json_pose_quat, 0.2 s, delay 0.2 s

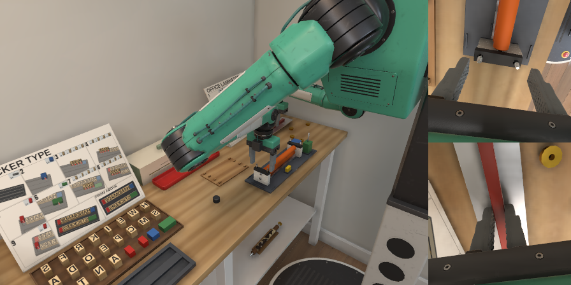R 559 -386 39, 0 0 -100, -100 -1 0, 14. L 351 47 99, 0 0 -100, -100 0 0, 73. Base. Camera -131 801 694, 60 -63 -49, -74 -67 -5
{"right": {"position": [0.559, -0.386, 0.039], "rotation": [0.001, 0.709, -0.705, 0.002], "gripper": 0.014}, "left": {"position": [0.351, 0.047, 0.099], "rotation": [0.000, 0.706, -0.708, 0.000], "gripper": 0.073}, "base": [0.000, 0.000, 0.000]}

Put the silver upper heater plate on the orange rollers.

{"right": {"position": [0.533, -0.349, 0.086], "gripper": 0.006}, "left": {"position": [0.307, 0.096, 0.108], "rotation": [-0.003, 0.706, -0.708, 0.001]}}
